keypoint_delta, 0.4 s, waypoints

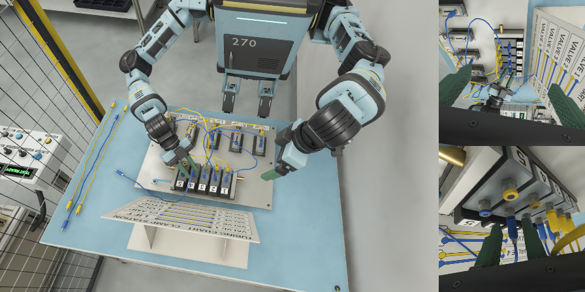R -95 830 385, 51 71 -49, 70 -1 72, 28. L 149 567 305, -35 93 14, -40 -1 -92, 110. Base. Camera 911, 1 86 51, 100 -1 0

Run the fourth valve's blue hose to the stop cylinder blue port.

R480330481448555566437556575 L500501500 B500500500
